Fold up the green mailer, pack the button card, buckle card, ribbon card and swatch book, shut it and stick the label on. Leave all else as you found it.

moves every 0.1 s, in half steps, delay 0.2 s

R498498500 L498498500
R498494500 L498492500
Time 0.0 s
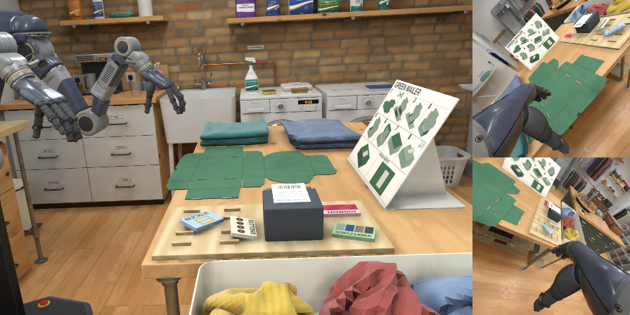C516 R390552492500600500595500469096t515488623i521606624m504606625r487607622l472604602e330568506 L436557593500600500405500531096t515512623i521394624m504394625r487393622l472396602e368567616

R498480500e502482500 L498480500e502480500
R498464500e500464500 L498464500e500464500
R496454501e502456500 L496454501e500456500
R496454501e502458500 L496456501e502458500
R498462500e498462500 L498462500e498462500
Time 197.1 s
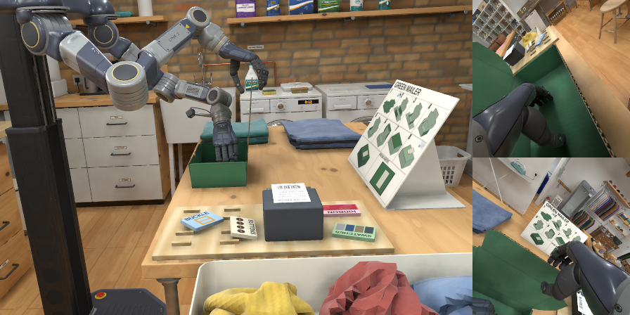C516 R508537558517598499598483494040t515519624i521574626m504575626r487575621l473577609e433527502 L482603577501600499489501599075t516499624i522410625m504408625r488408621l472406608e431546661

Rt500504500i500494500m500494500r500496500l500495500
Rt500504500i500494500m500494500r500496500l500495500
Rt500504500i500494500m500494500r500496500l500495500
Rt500504500i500494500m500494500r500496500l500495500
Rt500504500i500494500m500494500r500496500l500495500
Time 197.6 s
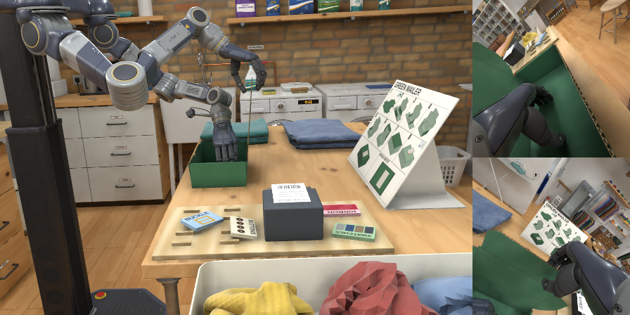C516 R508537558517599499598483494024t515526624i521565626m504565626r487568621l473569609e433527502 L482603577501600499490501599075t516499624i522410625m504408625r488408621l472406608e431546661

Rt500504500i500493500m500494500r500496500l500495500
Rt500505500i500493500m500494500r500496500l500495500
Rt500505500i500493499m500494499r500496500l500495500
Rt500505500m500495499r500496500l500495500
Rt500505500m500497500r500496500l500495500
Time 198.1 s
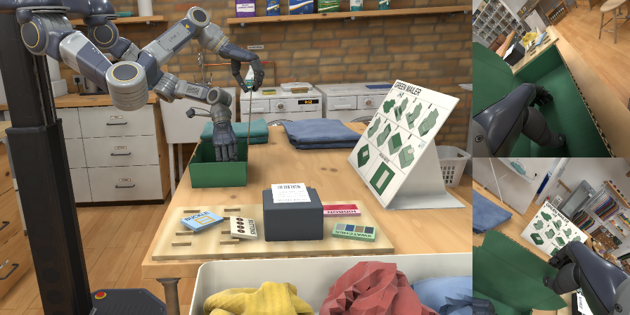C516 R508537558517599499598483494008t515532624i521555626m504556626r487562621l473561609e433527502 L482603577501600499490501599075t516499624i522410625m504408625r488408621l472406608e431546661

Rt500504499i500497499m500499500r500493500l500492500
Rt502515495i499492497m500497498r500489500l500493500
Rt503525489i499487494m500494496l501498499
Rt504528487i499486494l502496499
Rt503529487i498486494m501494497r501495498
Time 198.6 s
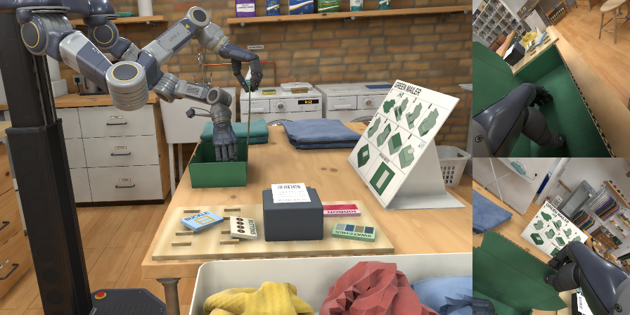C516 R508537558517599499598483494000t515536625i521550625m504551625r487552622l471553610e433527502 L482603577501600499490501599075t516499624i522410625m504408625r488408621l472406608e431546661

Rr502494497l501497499
Rl501497499
Ri494486493m500495498
R500502500500502498500
R496504501499502486500t503529487r501495498l502497499
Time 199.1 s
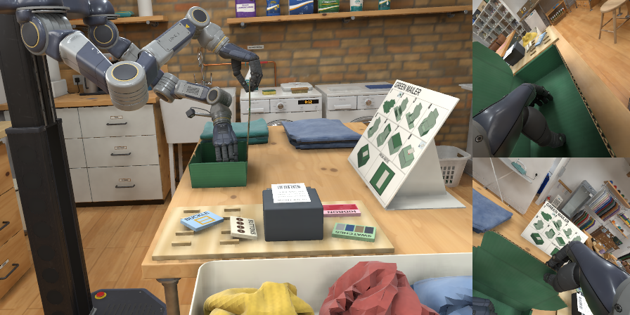C516 R508537558517599499598483494000t515536624i525548625m505550624r487550622l472552610e433526502 L482603577501600499489501599075t516499624i522410625m504408625r488408621l472406608e431546661

R492504500499502474500e474522483
R489506498498502470500i498487494l503496498e468530482
R489508498498502470500e463536487
R490510500498502470500
R490512502498500470500t503529487i493486493m500496498l502497499
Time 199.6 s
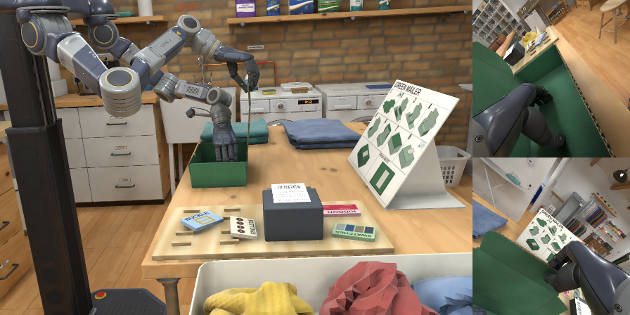C516 R507537558532595498594468495000t515536624i523549625m504550625r488550623l472553610e428531499 L482603577501600499490501599075t515499624i521410625m504408625r488408621l472406608e431546661

R484514503498500472500
R480518502498502472500
R478522500498502472500i500486494r501494497l503495498
R475522499499502474500e443544499
R477524498499502474500e441542501
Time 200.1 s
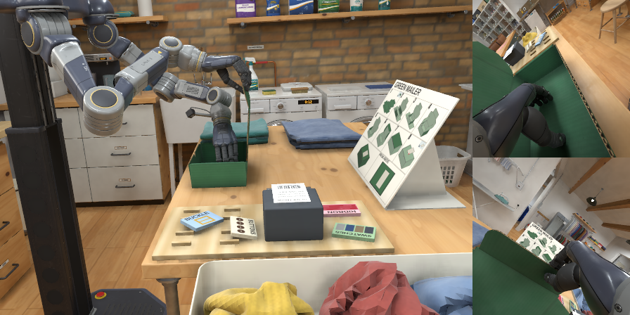C516 R503538558557582496582443496000t515537624i519550625m504550625r488551623l472555610e417541497 L482603577501600499489501599075t515499624i521410625m504408625r488408621l472406608e431546661

R482524500501502473500e438542506
R496526499500502471500e443536511
R507528496500502469500t504526489m501494497r501493496l501497498e452530514
R514530497500502469500
R516530497500502471500
